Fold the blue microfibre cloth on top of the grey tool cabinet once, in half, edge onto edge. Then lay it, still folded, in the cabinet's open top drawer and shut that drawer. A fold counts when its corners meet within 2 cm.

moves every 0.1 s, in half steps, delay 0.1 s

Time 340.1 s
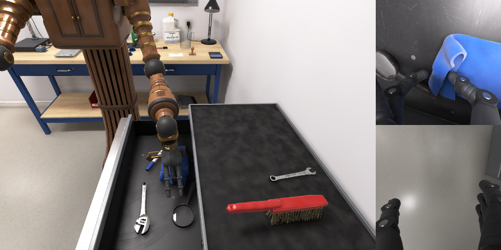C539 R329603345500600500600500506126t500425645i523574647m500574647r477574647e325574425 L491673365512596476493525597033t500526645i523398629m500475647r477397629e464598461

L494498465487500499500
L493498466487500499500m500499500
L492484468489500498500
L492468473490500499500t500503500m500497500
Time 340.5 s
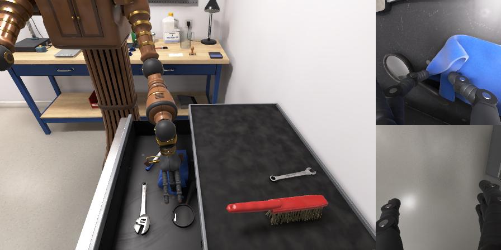C539 R329603345500600500600500506126t500425645i523574647m500574647r477574647e325574425 L490673357512594468493533594031t500525645i523397629m500477647r477398630e463596457

L489448485
L489430498t500504500m500496500
L480422506502504504500t500504500
L469420513503510508500t500504500m500496500
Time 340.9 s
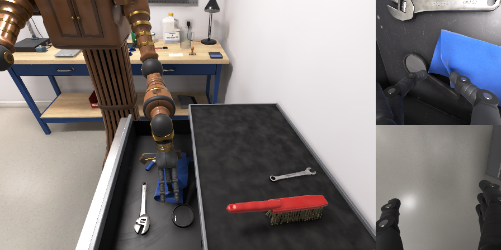C539 R329603345500600500600500506126t500425645i523574647m500574647r477574647e325574425 L488662353512592464493537593037t500528645i523397629m500473647r477398630e463597458

L457422520505516515500t500504500m500496500
L447424525506518520500t500504500
L444428528508520521500t500504500m500496500
L446434526508520521500t500504500
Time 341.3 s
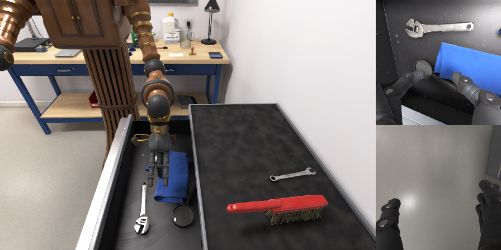C539 R329603345500600500600500506126t500425645i523574647m500574647r477574647e325574425 L478645357500594465499535594045t500532645i523397629m500469647r477398630e465599462

L457448523506518517500m500497500
L469464515505512513500
L485482508
hold
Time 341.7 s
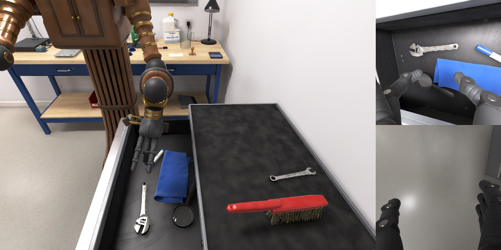C539 R329603345500600500600500506126t500425645i523574647m500574647r477574647e325574425 L469634362485594470507531595052t500535645i523397629m500466647r477398630e466599462

hold
L511510515501500496500t500499500m500501500
L520524535502500486500t500495499i500501501m500507499r500501500
L532540554503498479500t500497500i500500499m500503500r500499499
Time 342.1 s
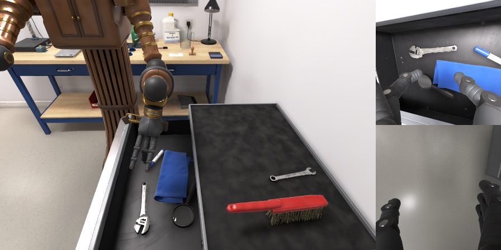C539 R329603345500600500600500506126t500425645i523574647m500574647r477574647e325574425 L469634363485595471508530595052t500536645i523397629m500466647r477398630e467599463

L541548565505498474500t500495499i500501501m500507499r500500499
L544554570506496470500t500487498i500504503m500517496r500501500
L545554572507496469500t500496500i500499499m500504500r500497497
L545556572506498470500t500499501i500499499m500499501
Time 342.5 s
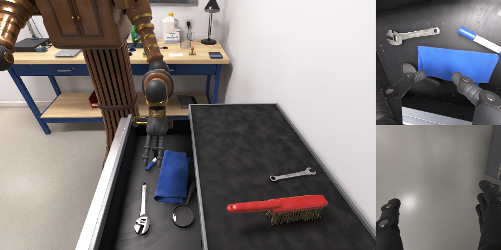C539 R329603345500600500600500506126t500425645i523574647m500574647r477574647e325574425 L477644377504597474511525596037t500530644i523399630m500475645r477402633e467605475

L545556572506498470500t500497500i500499500m500503500r500496496
L544556573506496470500t500498501i500499499m500501501r500496496
L542556569506496470500t500497499i500501501m500505499
L539556558506498473500t500489497i500502502m500514496r500498498
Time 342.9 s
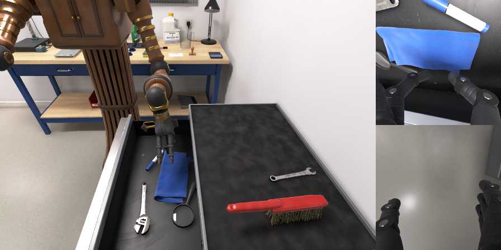C539 R329603345500600500600500506126t500425645i523574647m500574647r477574647e325574425 L488656393526594479514518597029t500526644i523398630m500479645r477402633e467610490

L534558545503498479500t500498500i500498498m500502500r500495496
L527556527501498484500t500493499i500499499m500509498r500497497
L519552515501498490500t500502502i500497497m500493503r500496497
L514544508500498494500i500496496r500496496
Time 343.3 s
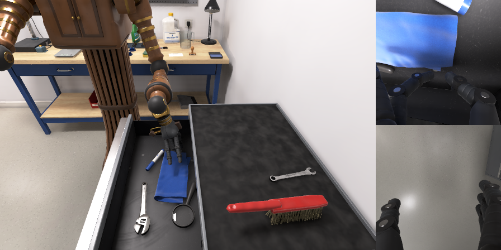C539 R329603345500600500600500506126t500425645i523574647m500574647r477574647e325574425 L496669403541590482515513598017t500520644i523401632m500486644r477401633e464612498

L512536505498500496500i500496496r500496496
R499500504 L506520505i500497497
R500496503 L502502507499500499500r500496496
R503496500 L502500504i500497498m500499500r500496496
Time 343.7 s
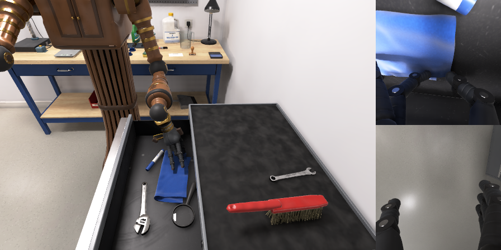C539 R329603345500600500600500505126t500425645i523574647m500574647r477574647e324574426 L498676403544588482515512598023t500521645i523401632m500480646r477402633e463613498

L503500500t500501500
R504502496 Li500496497
L503500500i500498498r500494494
hold
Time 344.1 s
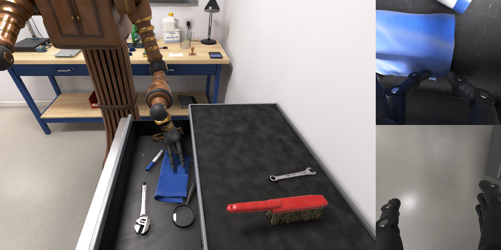C539 R329603344500600500600500506126t500425645i523574647m500574647r477574647e325573425 L498676404544588482515512598024t500522645i523398630m500480646r477402633e463613499

Li500499499r500496496
L497500500r500496496
L499500501
R499500499 L500500506r500496496
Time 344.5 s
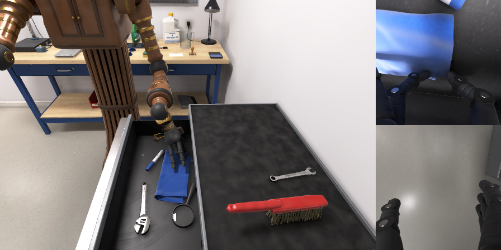C539 R329603345500600500600500506126t500425645i523574647m500574647r477574647e325574425 L499676404544588482515513598025t500522645i523399631m500479647r477402633e463613499

hold
hold
L500500503
Lr500496496
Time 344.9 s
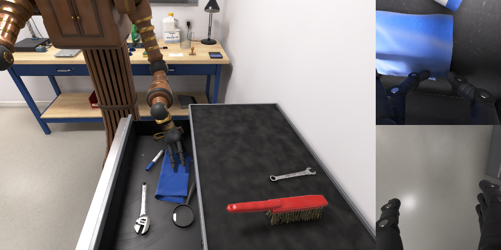C539 R329603345500600500600500506126t500425645i523574647m500574647r477574647e324574425 L499676405544588482515512598025t500522645i523398630m500479647r477402633e464613500

R500500500
L501502501
hold
L500504500r500496496
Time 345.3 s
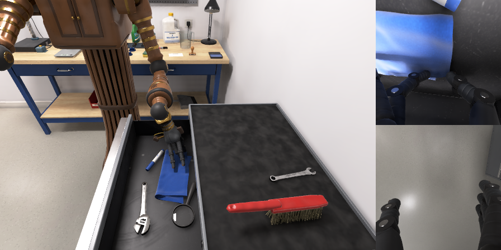C539 R329603345500600500600500506126t500425645i523574647m500574647r477574647e324574425 L499677405544588482515512598025t500522645i523398630m500479647r477402633e464613500

L500504500
hold
L500506497t500496500i500499499m500505500r500495496
R500500500 L498506493t500495498m500509497r500496496
